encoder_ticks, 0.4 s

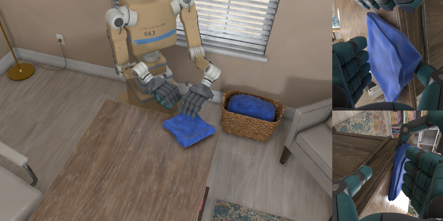R joints 10 2 126 21 -73 -17, 586 -136 812, 79 36 -50, 45 22 87, 65, tips 0 -46 180, 43 45 184, 14 45 184, -14 45 184, -43 45 184. L joints 49 -1 72 43 -74 -44, 719 -85 827, 38 -73 -57, -26 51 -82, 78, tips 0 55 181, 43 -49 183, 14 -49 183, -14 -49 183, -43 -49 183. Torso joints 366. Camera 1728 -751 2145, -61 31 -73, 45 89 0
2158,2067,3482,2284,1218,1857,65,0,-46,180,43,45,184,14,45,184,-14,45,184,-43,45,184,2610,2036,2872,2533,1208,1551,78,0,55,181,43,-49,183,14,-49,183,-14,-49,183,-43,-49,183,366

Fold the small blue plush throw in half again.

2156,2081,3493,2292,1212,1868,86,0,-58,180,43,55,184,14,55,184,-14,55,184,-43,55,184,2666,2026,2819,2471,1148,1577,59,0,43,181,43,-39,184,14,-39,184,-14,-39,184,-43,-39,184,366
